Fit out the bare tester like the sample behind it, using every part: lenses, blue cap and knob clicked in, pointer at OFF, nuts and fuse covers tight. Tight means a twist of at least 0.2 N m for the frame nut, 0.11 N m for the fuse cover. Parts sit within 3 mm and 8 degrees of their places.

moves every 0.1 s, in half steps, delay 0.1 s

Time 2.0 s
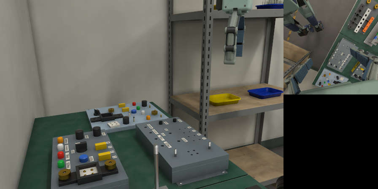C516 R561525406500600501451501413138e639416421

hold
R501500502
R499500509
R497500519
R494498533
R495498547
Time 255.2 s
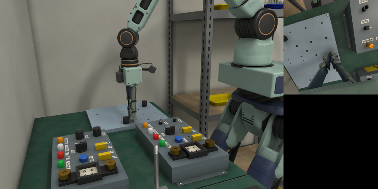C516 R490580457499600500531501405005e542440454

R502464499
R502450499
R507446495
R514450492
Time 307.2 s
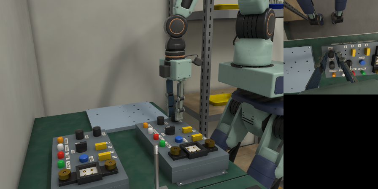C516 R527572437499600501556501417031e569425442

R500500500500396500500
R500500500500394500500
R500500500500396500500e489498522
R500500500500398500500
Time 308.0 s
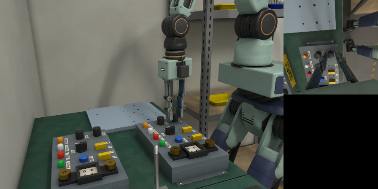C516 R527572438499600499582501558031e564424454

R500500500500398500500
R500500500500398500500e491502521
R502500499500398500500
R502500499500408500500
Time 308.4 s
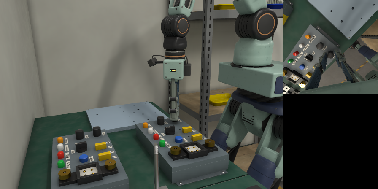C516 R526572438500600499517501599031e561424460

R500500500500424500500
R500500500500456500500
hold
hold
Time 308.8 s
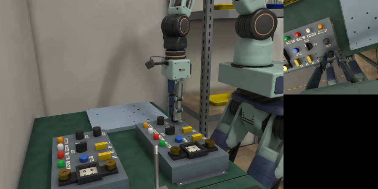C516 R526572438500600499472501596031e560425464

hold
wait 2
R502500499500500500469
hold
hold
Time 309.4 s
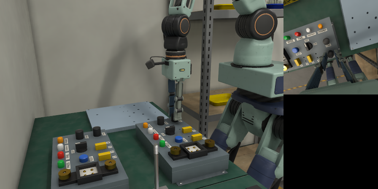C516 R526572438500600499472501596026e560425464

hold
hold
hold
R500500500500506500500
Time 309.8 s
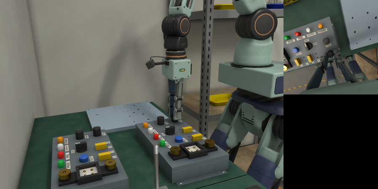C516 R526572438500600499472501596023e560424464

R500500500500532500500
R500500500500560500500
R498500501500584500500
R498500501500598500500
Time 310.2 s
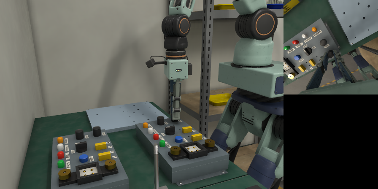C516 R526572438500600499504501600022e560424462

R500500500500602500500
R500500500500604500500e513498469
R501500502500606500500
R501500502500602500500
